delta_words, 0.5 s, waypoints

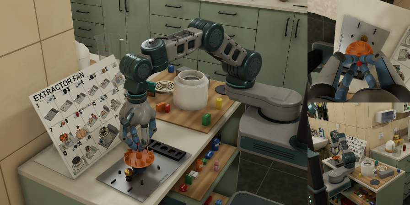R -57 682 991, 0 100 0, -47 0 88, 11, tips 0 -15 156, 16 0 156, 0 15 156, -14 0 157. Base. Camera 797, -1 47 88, 100 1 0

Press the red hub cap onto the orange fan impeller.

R down 3 close 11t500514492i475500484m501477486r524499486 B500500500
